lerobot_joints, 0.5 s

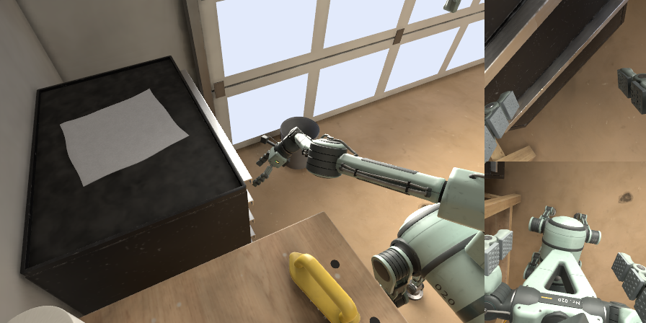R joints 141 7 -87 66 -43 115 -109, 405 46 1236, 0 0 -100, 0 -100 0, 116. L joints 75 27 -117 52 56 -66 100, 706 403 576, 24 60 -76, 81 -55 -18, 116. Torso joints 291. Camera 10 709 1482, 64 -23 -74, -40 -91 -6
{"right_j1.pos": 141.3, "right_j2.pos": 6.6, "right_j3.pos": -87.4, "right_j4.pos": 65.7, "right_j5.pos": -43.3, "right_j6.pos": 115.2, "right_j7.pos": -108.6, "right_grip.pos": 100, "left_j1.pos": 74.6, "left_j2.pos": 27.0, "left_j3.pos": -116.7, "left_j4.pos": 51.8, "left_j5.pos": 55.5, "left_j6.pos": -65.7, "left_j7.pos": 100.3, "left_grip.pos": 100, "t1.pos": 290.8}

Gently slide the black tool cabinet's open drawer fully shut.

{"done": true}
